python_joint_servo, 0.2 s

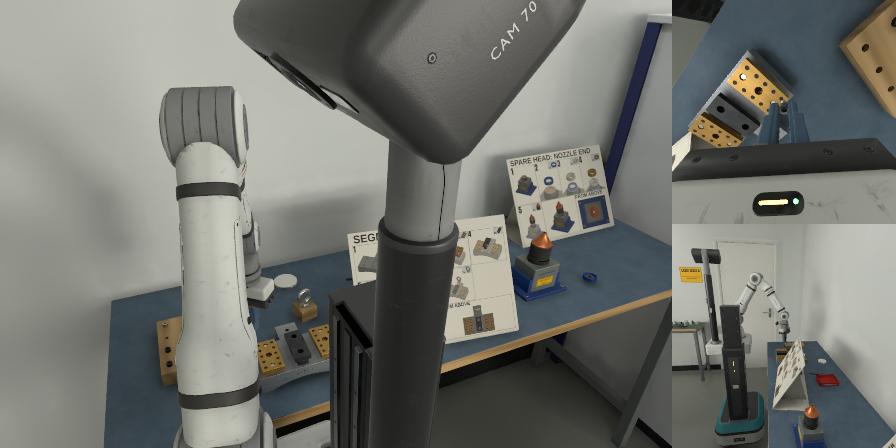R joints 106 25 121 0 33 -154, -64 -425 132, 0 -1 -100, 74 -67 1, 10. Torso joints 588. Base. Camera 79 369 806, -36 -81 -47, -91 41 0
arm.servo_j([1.855, 0.442, 2.117, 0.003, 0.572, -2.695])
arm.gripper.move(0.010)
torso.move(0.588)
base.move(0.000, 0.000, 0.000)

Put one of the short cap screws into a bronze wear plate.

arm.servo_j([1.905, 0.431, 2.162, -0.010, 0.537, -2.839])
arm.gripper.move(0.000)
